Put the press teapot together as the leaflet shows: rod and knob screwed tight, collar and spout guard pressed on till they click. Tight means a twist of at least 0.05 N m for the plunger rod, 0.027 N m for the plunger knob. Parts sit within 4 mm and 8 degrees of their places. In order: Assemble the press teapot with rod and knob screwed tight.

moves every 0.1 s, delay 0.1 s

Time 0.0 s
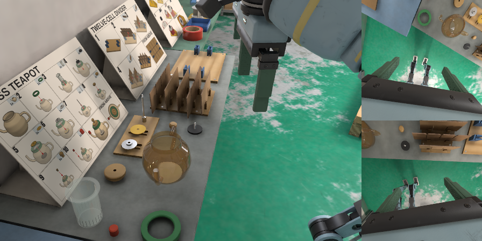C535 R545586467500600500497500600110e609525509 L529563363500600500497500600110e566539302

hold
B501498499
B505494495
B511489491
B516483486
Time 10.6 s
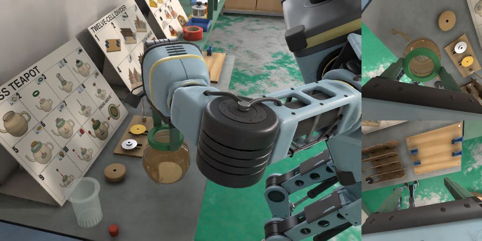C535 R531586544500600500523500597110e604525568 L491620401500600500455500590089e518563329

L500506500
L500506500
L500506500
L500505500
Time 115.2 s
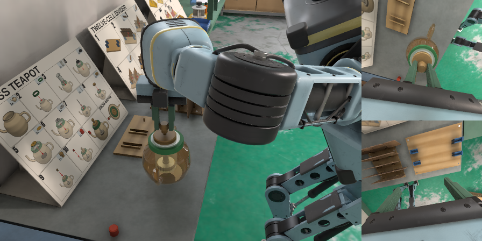C535 R531586544500600500523500597110e604524568 L490612402500600500599500490024e520548332

L500502500500509500500
L500504500500518500500
L500504500500532500500
L500504500500546500500e499504499
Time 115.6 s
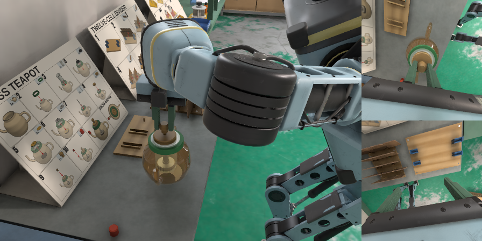C535 R531586544500600500523500597110e604524568 L490612402500600500597500476023e520548331

L500504500500552500500e499504499
L500504500500553500500e499505499
L499504499500552500500e499506498
L499504499500552500500e499506498
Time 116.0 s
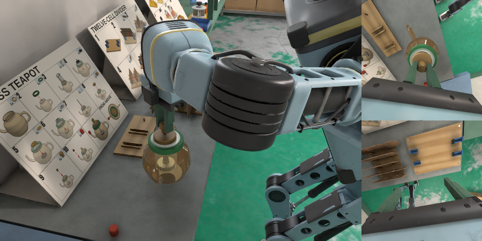C535 R531586544500600500523500597110e604524568 L490612402500600500556500417023e520550331

L499504500500553500500e499506499
L500504500500553500500e499506499
L500504499500553500500e499506499
L500504499500554500500e499505500
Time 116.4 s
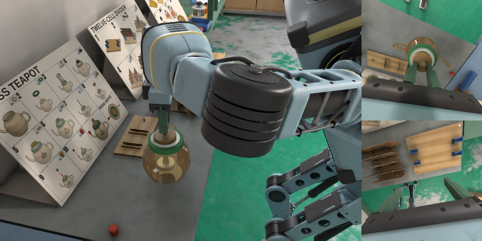C535 R531586544500600500523500597110e604524568 L490612402500600500480500402023e519552331

L500504500500553500500e499505500
L500504500500553500500e499505500
L500504500500553499500e499505500
L500504500500553500500e499506500
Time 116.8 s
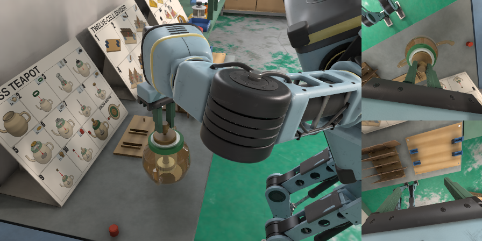C535 R531586544500600500523500597110e604524568 L490612402500600500416500446023e519553330

L500505500500553500500e498506501
L500506500499553500500e498505500
L500506500499553500500e499505499
L500507500500553499500e499506500
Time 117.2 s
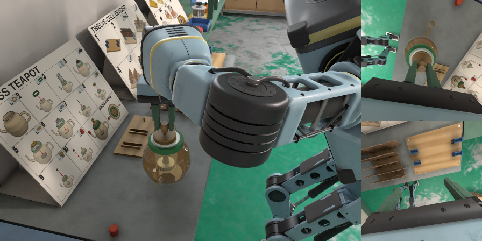C535 R531586544500600500523500597110e604523568 L490612402500600500403500523023e519555330

L500506500500553499500e499507499
L500505500500553500500e499504500
L500505500500553500500e499504500
L500505500500553500500e499506500
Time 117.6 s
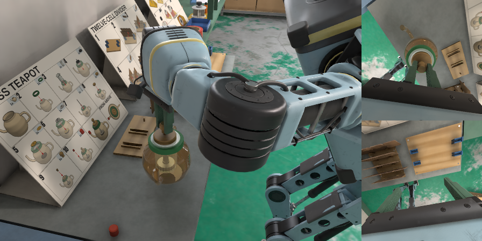C535 R531586544500600500523500597110e604524568 L490613402499600500448500586023e519557330

L500505499500553500500e499505501
L500505499500551499500e499504501
L500505500500538499500
L500505500500525500500
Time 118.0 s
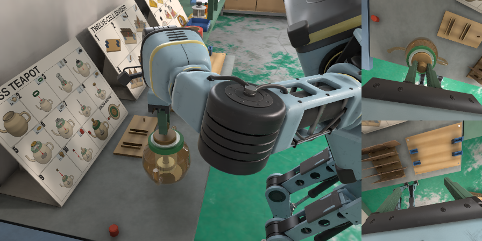C535 R531586544500600500523500597110e604524568 L490613402500600500524500597023e519558330

L500505500500520500500
L500505500500518500500
L499500500500497500500
hold
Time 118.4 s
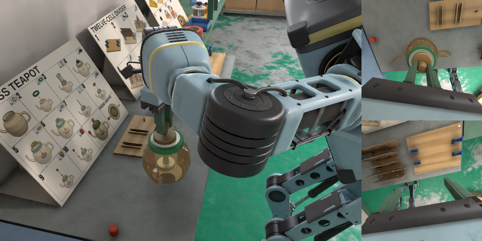C535 R531586544500600500523500597110e604524568 L490613402499600501554500584023e518559330

hold
hold
hold
L500501500500500500515
L500501500500500500513
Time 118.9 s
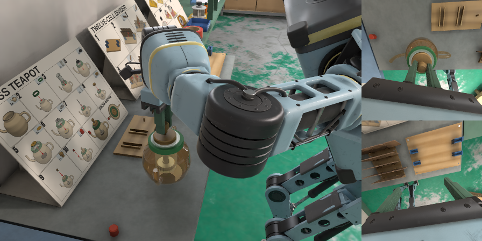C535 R531586544500600500523500597110e604524568 L490613402499600501546500589023e518559330

hold
hold
L500498500
L500487500
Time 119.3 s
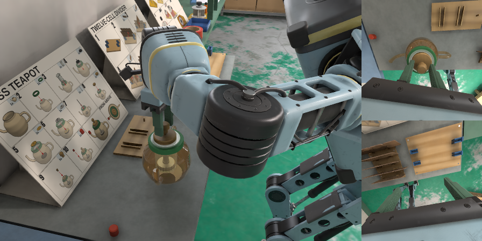C535 R531586544500600500523500597110e604524568 L490613402500600501546500589038e518559330

L499476498500499500500
L495474491500492500500
L490478481500485500500
L482493468500484500500e512498486
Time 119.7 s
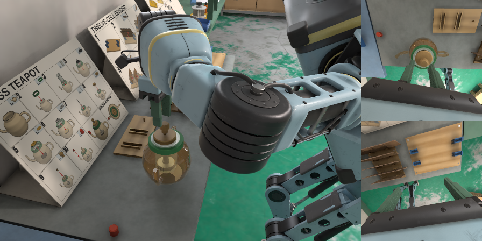C535 R531586544500600500523500597110e604524568 L489604399499600501539500592036e519557329

L476508459500484500500e514505482
L474518457500486500500e513511482
L475522459500487500500
L476527461500488500500
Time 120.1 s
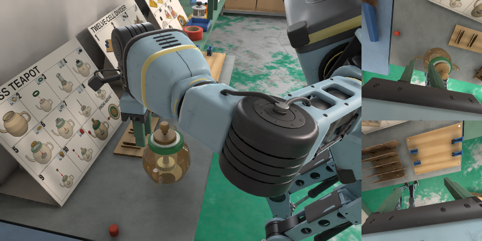C535 R531586544500600500523500597110e604524568 L478607382499600501517499599036e525558322

L477531462499489500500
L478533464499489500500
L478535466500488500500
L481537471500488501500
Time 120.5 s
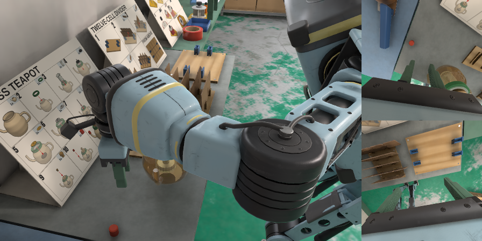C535 R531586544500600500523500597110e604523568 L468621365500600500498500600036e528564317

L484537476500488501500
L490532484500489500500e498507501
L495526491499491500500e498504502
L498513497499495501500
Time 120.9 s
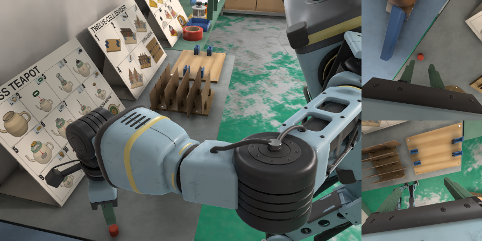C535 R531586544500600500523500597110e604524568 L463637356500600500481500598036e528569317

L499504500500498501500
hold
hold
L501511500500500500505
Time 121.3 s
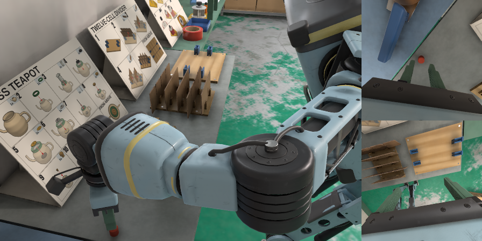C535 R531586544500600500523500597110e604523568 L462639356500600500478500598036e528570317

L502522499
L501525499
L500520500500500500497
L500511501
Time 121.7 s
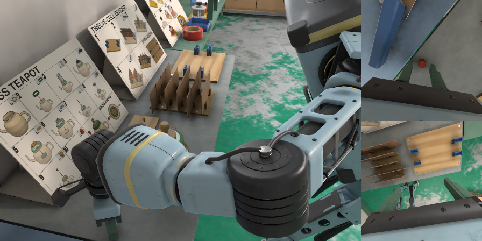C535 R531586544500600500523500597110e604523568 L463647355500600500478500598041e527573318

hold
L500500500
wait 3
L500500500500500500474
hold
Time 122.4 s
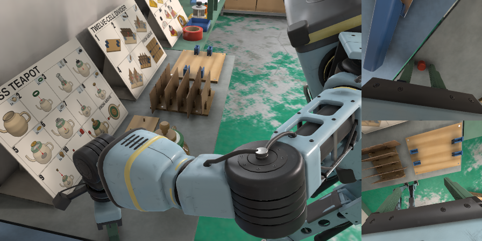C535 R531586544500600500523500597110e604523568 L463649356500600500478500598038e527574318

hold
hold
hold
hold
L500497500
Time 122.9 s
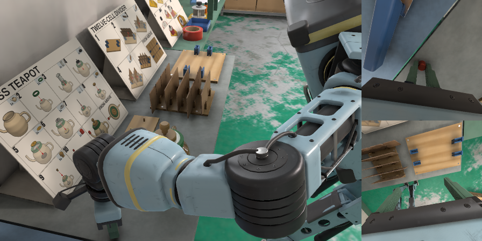C535 R531586544500600500523500597110e604523568 L463649356500600500478500598019e527574318

L500493500500500500490
L503484502
L507475505
L512467510
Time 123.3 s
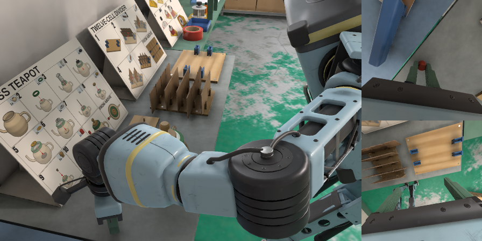C535 R531586544500600500523500597110e604523568 L464644356499600500478500598019e528573318

L519463516
L524462521e508486493
L527462524
L528465525
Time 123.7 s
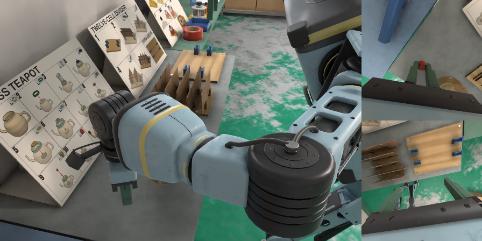C535 R531586544500600500523500597110e604524568 L472628364499600500478500598019e531568315

L528469525
L526479523
L521490519
L513498512
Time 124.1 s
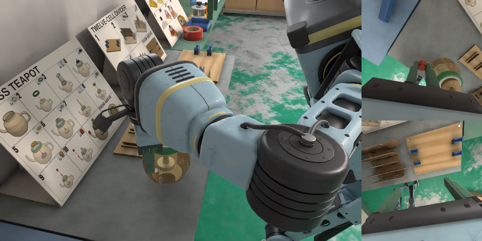C535 R531586544500600500523500597110e604524568 L484616374499600500478500598019e533564314

L505500505
hold
hold
L500501500
L500503501
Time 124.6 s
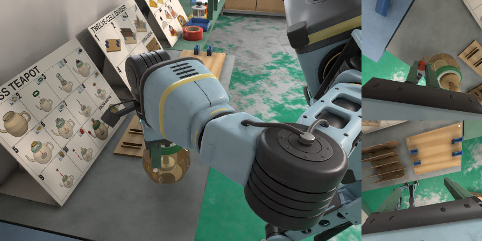C535 R531586544500600500523500597110e604524568 L486616376500600500478500598019e532564314

L500505501
L500506501
L500506501
L500505501
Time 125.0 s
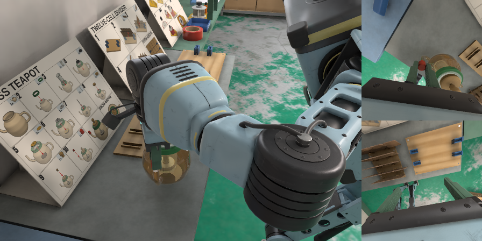C535 R531586544500600500523500597110e604524568 L486618377500600500478500598019e532564314

L500505501
L500506501
L499506501
L499505501
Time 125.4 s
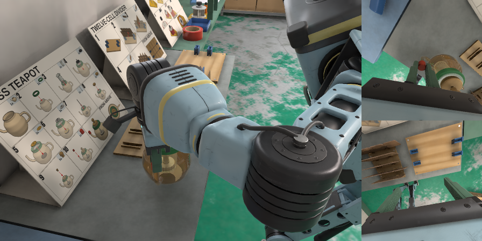C535 R531586544500600500523500597110e604524568 L486621377500600500478500598019e531565315

L500505500
L501506500
L501506500
L500506500
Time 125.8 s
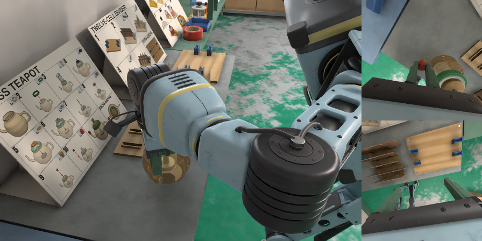C535 R531586544500600500523500597110e604524568 L486623377500600500478500598019e531566315

L500506500e500498500
L500505500
L500505500
L500505500
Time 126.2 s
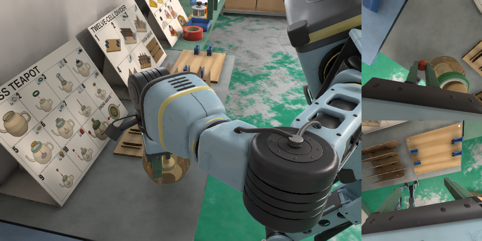C535 R531586544500600500523500597110e604523568 L486625377500600500478500598019e531566315

L500499500
hold
hold
hold
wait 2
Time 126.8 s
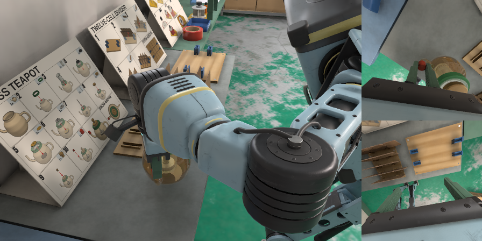C535 R531586544500600500523500597110e604523568 L486625377500600500478500598019e531566315

L500500501501500500519
hold
hold
hold
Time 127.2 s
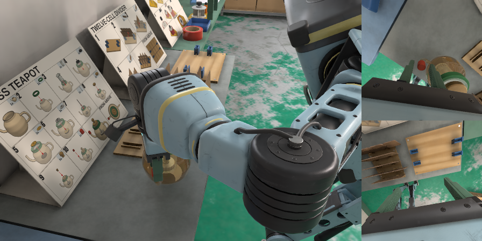C535 R531586544500600500523500597110e604523568 L486625377500600500478500598038e531566315

L500497500
L500489500
L500478499
L502467497
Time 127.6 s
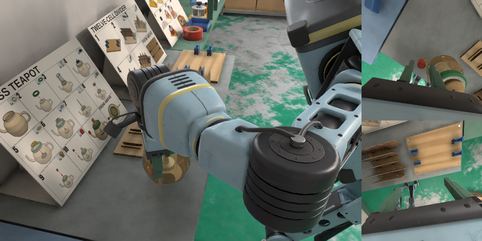C535 R531586544500600500523500597110e604523568 L486622377500600501478499598038e531565315

L505459495
L508454493
L510452491e507486497
L511453490e508484497
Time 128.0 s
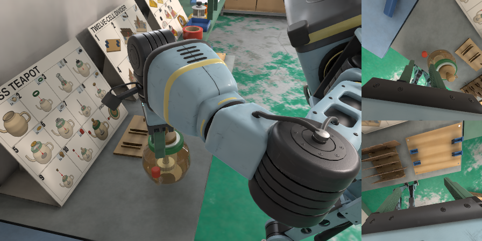C535 R531586544500600500523500597110e604523568 L489603375499600501478499598038e534561313

L511457491
L511469491
L508481493
L504491496
